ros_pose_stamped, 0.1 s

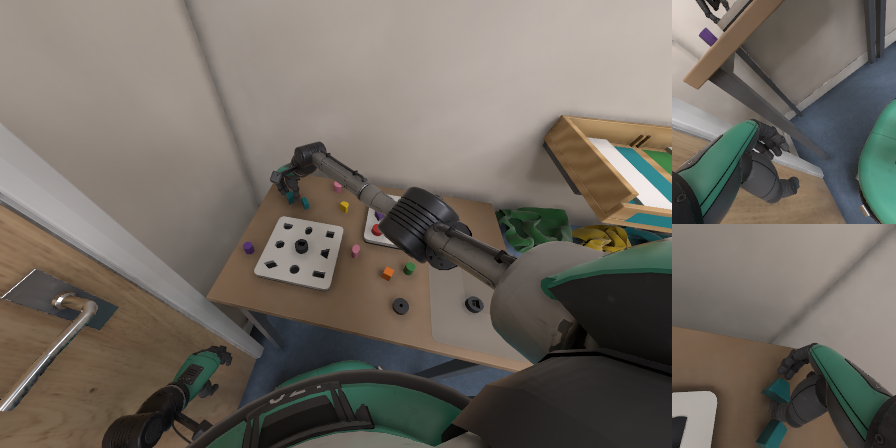R 670 -38 829, 0 0 -100, 86 51 0, 40, tips 15 19 124, 24 74 125, 7 74 126, -9 40 66, -21 39 59. L 245 238 644, 0 1 -100, -88 47 1, 40, tips 15 -19 125, 21 -74 125, 4 -74 125, -12 -75 122, -27 -77 109. Base. Camera 105 -22 1353, 60 -19 -78, -28 -96 2
right_pose: {position: {x: 0.6698, y: -0.0379, z: 0.8293}, orientation: {x: -0.493, y: -0.870, z: 0.001, w: 0.001}}
right_gripper: {position: 0.0401}
right_thumb: {thumb_x: 0.0148, thumb_y: 0.0192, thumb_z: 0.1245}
right_index: {index_x: 0.0240, index_y: 0.0744, index_z: 0.1254}
right_middle: {middle_x: 0.0066, middle_y: 0.0742, middle_z: 0.1256}
right_ring: {ring_x: -0.0095, ring_y: 0.0401, ring_z: 0.0659}
right_little: {little_x: -0.0215, little_y: 0.0392, little_z: 0.0591}
left_pose: {position: {x: 0.2450, y: 0.2381, z: 0.6444}, orientation: {x: -0.514, y: 0.858, z: 0.005, w: 0.001}}
left_gripper: {position: 0.0402}
left_thumb: {thumb_x: 0.0148, thumb_y: -0.0191, thumb_z: 0.1246}
left_index: {index_x: 0.0209, index_y: -0.0743, index_z: 0.1253}
left_middle: {middle_x: 0.0041, middle_y: -0.0743, middle_z: 0.1251}
left_ring: {ring_x: -0.0124, ring_y: -0.0749, ring_z: 0.1217}
left_little: {little_x: -0.0274, little_y: -0.0770, little_z: 0.1092}
base: {forward: 0.0000, left: 0.0000, turn_left: 0.000}

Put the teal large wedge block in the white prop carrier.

right_pose: {position: {x: 0.6699, y: -0.0382, z: 0.8294}, orientation: {x: -0.493, y: -0.870, z: 0.001, w: 0.001}}
right_gripper: {position: 0.0332}
right_thumb: {thumb_x: 0.0148, thumb_y: 0.0252, thumb_z: 0.1245}
right_index: {index_x: 0.0240, index_y: 0.0684, index_z: 0.1254}
right_middle: {middle_x: 0.0066, middle_y: 0.0682, middle_z: 0.1256}
right_ring: {ring_x: -0.0095, ring_y: 0.0403, ring_z: 0.0653}
right_little: {little_x: -0.0213, little_y: 0.0392, little_z: 0.0592}
left_pose: {position: {x: 0.2450, y: 0.2380, z: 0.6444}, orientation: {x: -0.514, y: 0.858, z: 0.005, w: 0.001}}
left_thumb: {thumb_x: 0.0154, thumb_y: -0.0191, thumb_z: 0.1238}
left_index: {index_x: 0.0209, index_y: -0.0747, index_z: 0.1253}
left_middle: {middle_x: 0.0041, middle_y: -0.0749, middle_z: 0.1248}
left_ring: {ring_x: -0.0124, ring_y: -0.0751, ring_z: 0.1217}
left_little: {little_x: -0.0275, little_y: -0.0769, little_z: 0.1093}
